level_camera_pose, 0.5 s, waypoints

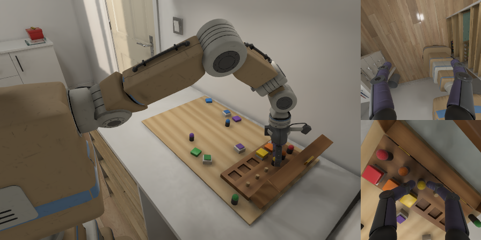R 319 525 510, 17 99 -4, -27 0 -96, 23, tips 0 -20 146, 0 20 146. L -863 327 613, 0 100 0, 92 0 40, 126, tips 0 75 146, 0 -74 147. Base. Camera 577, -1 58 82, 100 1 0
R580631377517599496473500404023t500500500i500500500 L284582403500600500592500540126t500500500i500500500 B500500500

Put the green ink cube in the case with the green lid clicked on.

R580626377517599496473500404026t500498500i500502500
